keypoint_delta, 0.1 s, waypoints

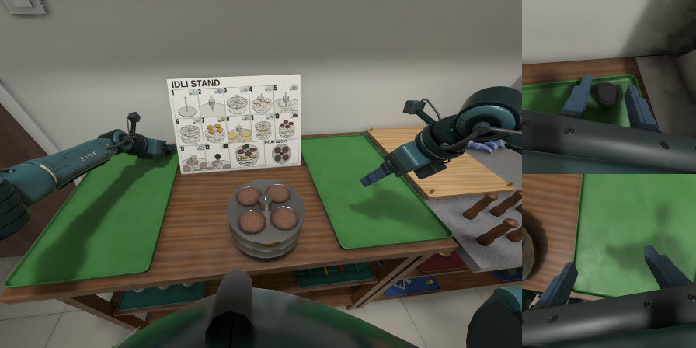R 286 327 342, -18 91 37, 90 0 44, 90. L -357 443 613, 19 61 77, 97 0 -24, 46. Base. Camera 479, 0 69 72, 100 0 0

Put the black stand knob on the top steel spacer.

R500500499500500502500500502 L500505500472501507526500493 B500499500
